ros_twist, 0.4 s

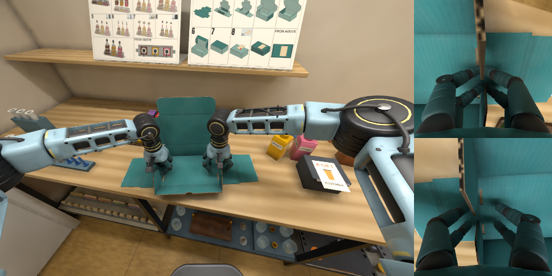R 466 -42 28, 0 0 -100, 0 100 0, 41, tips 19 -29 131, 19 29 131, -19 28 131, -19 -29 131. L 464 184 15, 1 1 -100, -3 100 1, 0, tips 19 4 128, 19 -10 128, -19 -4 128, -19 9 128. Base. Head 0 43. Camera 132 -1 497, 73 0 -68, 0 -100 0

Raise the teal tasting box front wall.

right_twist: {linear: {x: 0.009, y: -0.010, z: 0.086}, angular: {x: 0.10, y: 0.00, z: 0.06}}
right_gripper: {position: 0.058}
right_thumb: {thumb_x: 0.000, thumb_y: -0.010, thumb_z: 0.000}
right_index: {index_x: 0.000, index_y: 0.011, index_z: 0.000}
right_middle: {middle_x: 0.000, middle_y: 0.011, middle_z: 0.000}
right_ring: {ring_x: 0.000, ring_y: -0.011, ring_z: 0.000}
left_twist: {linear: {x: 0.000, y: -0.001, z: 0.000}, angular: {x: 0.00, y: 0.00, z: 0.00}}
left_gripper: {position: 0.000}
left_thumb: {thumb_x: 0.000, thumb_y: -0.058, thumb_z: -0.037}
left_index: {index_x: 0.000, index_y: 0.085, index_z: -0.058}
left_middle: {middle_x: 0.000, middle_y: 0.079, middle_z: -0.066}
left_ring: {ring_x: 0.000, ring_y: -0.081, ring_z: -0.063}
cmd_vel: {linear: {x: 0.000, y: 0.000}, angular: {z: 0.000}}
head: {pan: 0.00, tilt: 0.00}
